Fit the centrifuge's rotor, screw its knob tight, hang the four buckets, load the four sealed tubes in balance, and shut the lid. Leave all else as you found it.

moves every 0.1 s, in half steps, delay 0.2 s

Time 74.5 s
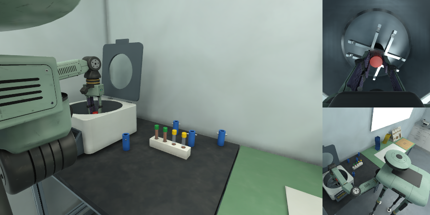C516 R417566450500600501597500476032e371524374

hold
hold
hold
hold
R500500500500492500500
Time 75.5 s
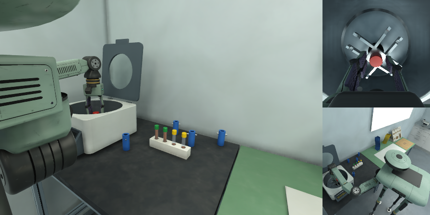C516 R417565450500600500597500525050e371522374

R500502500500390500500e503476495
R498500501500392500500
R500500500500392500500
R500500500500390500500
R500500500500392500500
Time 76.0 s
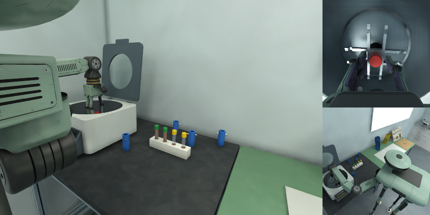C516 R417566450500600500523500597050e372516372

R499498498500390500500
R499498498500390500500
R500498500500390500500e500496497
R500500500502390499500
R501502502502392499500e500496497
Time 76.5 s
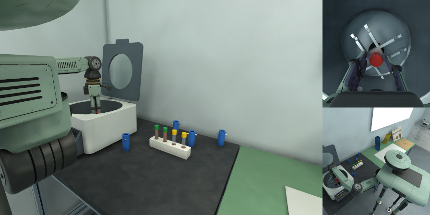C516 R417565450500600500432500573050e373511371

R500500500500390500500e498504501
R502500499499390498500
R500500500500390500500e500502500
R500498500500392500500e500506503
R503498500500390500500
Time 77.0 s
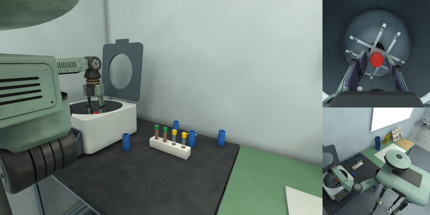C516 R417566450500600500401500483050e373511371

R501500502500388500500e502498503
R500500500500390500500e500504503
R500500500500390500500
R500500497500392500500e498504501
R500500497500392500500
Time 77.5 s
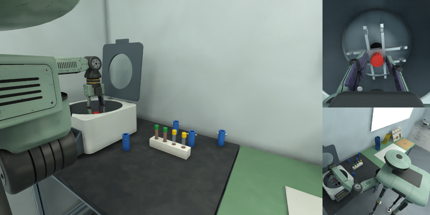C516 R417565450500600500452500412050e374511371

R500502500499390498500e502492496
R500500500500390500500
R500498500500396500500
R500498500500420500500
R500500500500450500500
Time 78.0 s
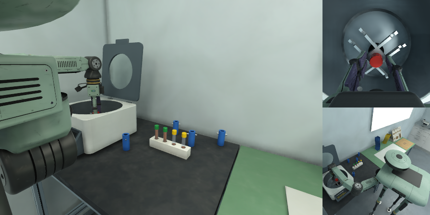C516 R417565450500600500552500414050e375507370

R500500500500478500500
hold
R500500500
hold
R500500500500500500460
R500500500500500500460
R500500500500500500460
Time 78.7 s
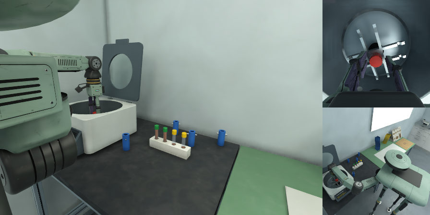C516 R417565450500600500564500423050e375505370

R501500502500500500460
R501500502500500500460
R502500499
hold
hold
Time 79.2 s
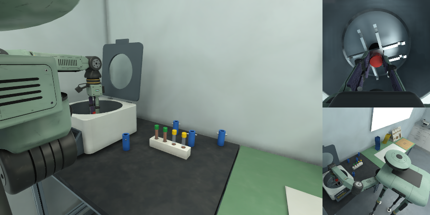C516 R417565450500600500564500423032e375505370

hold
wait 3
R502500499500516500500
R501502502500532500500
R500502500500540500500e494518505
R500500500500540500500
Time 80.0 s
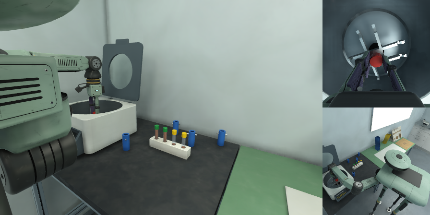C516 R417565450500600500555500417032e375506370

R500500500500540500500
R500500500500540500500
R500502500500540500500
R502502499500538500500
R500502500500540500500
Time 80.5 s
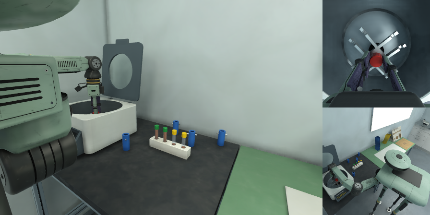C516 R417565450500600500520500402032e374509371

R500502500500540500500
R500502500500540500500
R500502500500538500500
R500502500500540500500
R500502500500540500500
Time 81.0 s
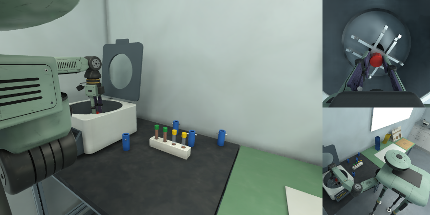C516 R417565450500600500488500401032e373512371

R500502500500538500500
R500500500500538500500
R500500500500540500500
R500500500500540500500
R500500500500540500500
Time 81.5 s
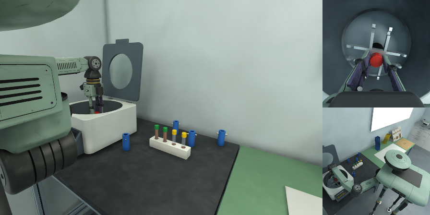C516 R417565450500600500450500413032e373514372

R500500500500538500500
R500500500500538500500
R500500500500538500500
R500500500500540500500
R500500500500540500500
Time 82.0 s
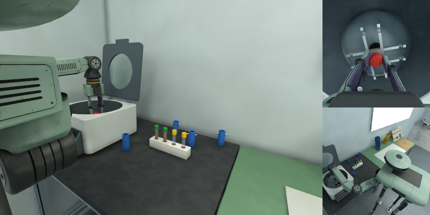C516 R417565450500600500426500433032e372516372

R500500500500538500500
R501500502500538500500
R500500500500538500500
R500500500500540500500
R501500502500540500500
